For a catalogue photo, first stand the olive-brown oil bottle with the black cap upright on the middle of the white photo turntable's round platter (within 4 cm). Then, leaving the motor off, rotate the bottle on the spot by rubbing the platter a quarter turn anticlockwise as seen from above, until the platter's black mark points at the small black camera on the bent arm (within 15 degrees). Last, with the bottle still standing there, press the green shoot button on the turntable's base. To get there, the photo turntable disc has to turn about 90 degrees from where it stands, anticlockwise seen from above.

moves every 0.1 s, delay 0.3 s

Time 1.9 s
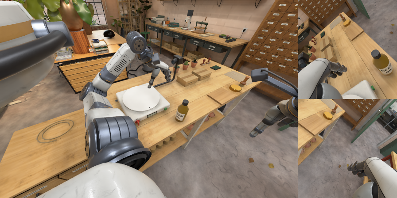C544 R597574295501600500587499550096t515488623i521606624m504606625r487607622l472604602e593540218 L515577357501600500413501451096t515512623i521394624m504394625r487393622l472396602e447569326

hold
L500501500500499500500
L501504502499497499500
L502509504498493498500
L504514505497487496500
L505520506497483495500
L505524507496480493500e493512489
L506528507495477490500e491513486
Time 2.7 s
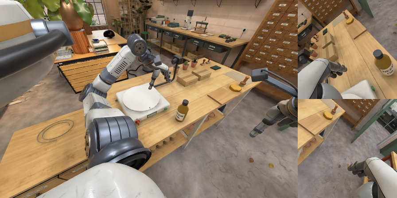C544 R597574295501600500587499550096t515488623i521606624m504606625r487607622l472604602e593540218 L516580358503600498417502444096t515512623i521394624m504394625r487393622l472396602e446570325

L506530507496475488500e490515484
L506529504496475486500e489516481
L505527501496475484500e489516479
L505525498496476482500e489515477
L505522495496478481500e488513476
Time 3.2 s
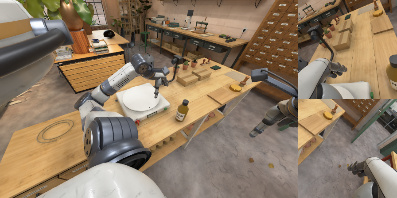C544 R597574295501600500587499550096t515488623i521606624m504606625r487607622l472604602e593540218 L520594361522597495447508415096t515512623i521394624m504394625r487393622l472396602e442577319

L505517491495481480500e489511475
L505513488495484479500e489509475
L505509486495487480500e490507476
L505506485495489481500e491505478
L504502485495491483500e492503480
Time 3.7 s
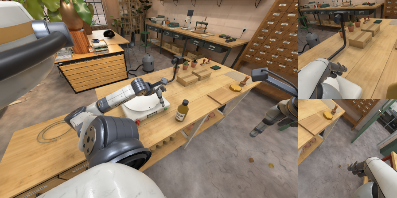C544 R597574295501600500587499550096t515488623i521606624m504606625r487607622l472604602e593540218 L525605359555584503489511401096t515512623i521394624m504394625r487393622l472396602e436584307

L503500486496493485500e494503483
L503499489496495488500e495502487
L502499492497497492500e497501491
L501499496499499496500e498500495
L500500498499500498500e499500498
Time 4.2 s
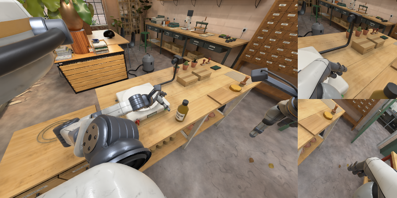C544 R597574295501600500587499550096t515488623i521606624m504606625r487607622l472604602e593540218 L528606351577563509509504400096t515512623i521394624m504394625r487393622l472396602e432587295

Le499499500
hold
hold
L508509500
L516518499
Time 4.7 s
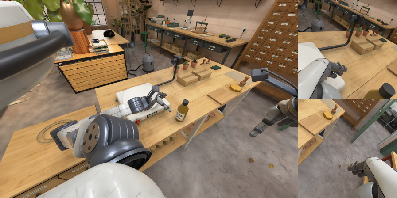C544 R597574295501600500587499550096t515488623i521606624m504606625r487607622l472604602e593540218 L529605350581558509511501401096t515512623i521394624m504394625r487393622l472396602e431587292

L523525498
L526527498
L529524498501500500500
L529520499
L528515501e525516508
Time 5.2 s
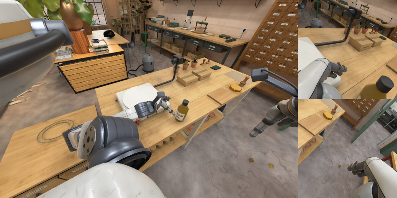C544 R597574295501600500587499550096t515488623i521606624m504606625r487607622l472604602e593540218 L537613349581558509510501401096t515512623i521394624m504394625r487393622l472396602e436593294

L525510502
L522506502
L519504501
L511502500
hold
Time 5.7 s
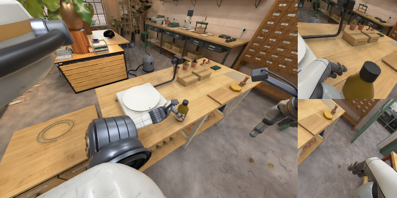C544 R597574295501600500587499550096t515488623i521606624m504606625r487607622l472604602e593540218 L551622350581558509510502401096t515512623i521394624m504394625r487393622l472396602e450604296

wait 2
Lt500496501i500505501m500505500r500505500l500503502
hold
Li500507501m500505500r500505500l500503502
Lt500493500i500506500m500505500r500505500l500504502
Lt500494500i500505500m500505500r500505500
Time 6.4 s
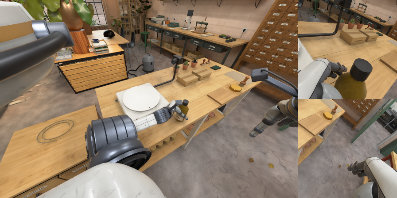C544 R597574295501600500587499550096t515488623i521606624m504606625r487607622l472604602e593540218 L555623350581558509510502401096t515511623i521396625m504395625r487394622l472396603e456607297

Lt500495500i500504500m500505500r500505500l500503501
Lt500495500i500505500m500505500r500505500
Lt500494500i500505500m500505500r500505500
Lt500494500i500504500m500505500r500505500l501509504
Lt500494500i500505500m500505500r500505500l501515504
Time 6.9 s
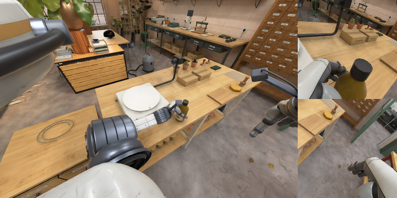C544 R597574295501600500587499550096t515488623i521606624m504606625r487607622l472604602e593540218 L555623350581558509510502401083t515502624i521405625m504403625r488403622l472402606e456607297

Lt500494500i500505500m500505500r500505500l501513503
Lt500495500i500505500m500505500r500505500l500506500
Lt500495500i500505500m500505500r500505500l500503499
Lt500495500i500505500m500505500r500505500l500504500
Lt500495500i500499500m500505500r500505500l500505500
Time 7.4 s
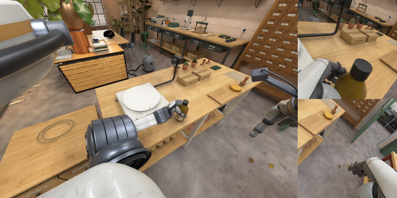C544 R597574295501600500587499550096t515488623i521606624m504606625r487607622l472604602e593540218 L555623350581558509510502401067t515494624i521413625m504411625r488411622l473416610e456607297

Lt500493500i500503500m500502500r500505500l500499500
Lt501474496i500513499m500506499
Lt503458489i499524497m500512498r500506499
Lt504453485i499526495m500514497r500507499
L500500501t504453484i499528494m500516497l500502500
